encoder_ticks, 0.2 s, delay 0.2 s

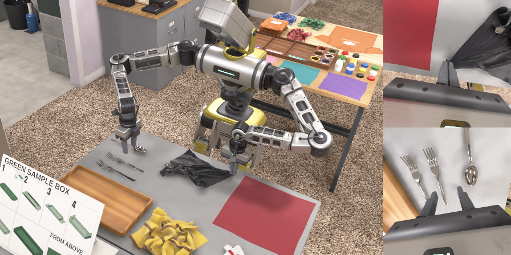R joints 73 54 -82 101 -101 87 -43, 443 -254 901, -1 -1 -100, -100 0 1, 47. L joints 62 51 -90 132 62 -85 81, 288 157 852, 1 -2 -100, -1 -100 2, 2. Torso joints 432. Base. Camera 1433 566 1952, -71 -38 -59, -50 86 5
2882,2658,1110,3199,901,3033,1558,47,2751,2630,1028,3551,2755,1082,2972,2,432,0,0,2048

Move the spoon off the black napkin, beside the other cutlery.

2887,2587,1102,3276,886,3058,1705,50,2750,2630,1028,3551,2754,1082,2972,0,432,0,0,2048
